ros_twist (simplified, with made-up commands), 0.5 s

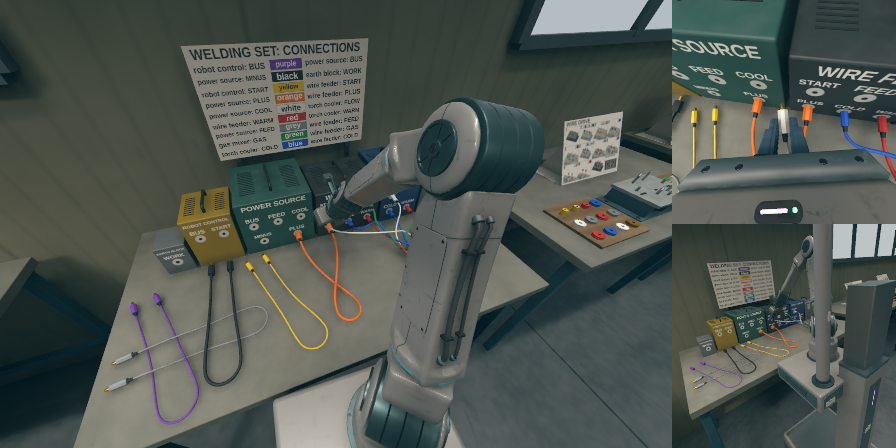R 591 -6 150, 60 18 -78, 29 -96 0, 15. Base. Camera 3 126 680, 71 -21 -67, -29 -96 0

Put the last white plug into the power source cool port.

twist: {linear: {x: 0.000, y: 0.083, z: -0.024}, angular: {x: 0.00, y: 0.04, z: -0.35}}
gripper: {position: 0.000}
cmd_vel: {linear: {x: 0.000, y: 0.000}, angular: {z: 0.000}}
